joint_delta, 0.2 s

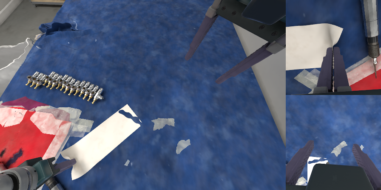R joints 70 -8 -90 58 71 -82 67, 345 53 1052, 0 0 -100, 0 -100 0, 80. L joints -58 17 -37 96 -33 -43 148, -110 130 856, 0 0 -100, -100 3 0, 2. Torso joints 780. Camera 137 42 1239, 24 27 -93, 75 -66 0

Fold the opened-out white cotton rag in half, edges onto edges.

R499499500498500501499500 L504524496611565403438499
